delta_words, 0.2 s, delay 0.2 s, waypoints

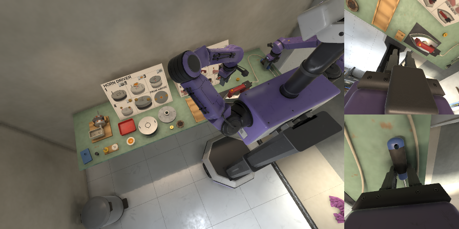R 662 1088 912, 0 100 0, 92 0 39, 30. L 228 806 577, 0 100 0, 73 0 68, 23. Base. Camera 1108, -8 90 43, 100 9 0

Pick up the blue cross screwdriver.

R left 1 up 31 away 1 close 30 L up 1 tipaway 0 B500500499
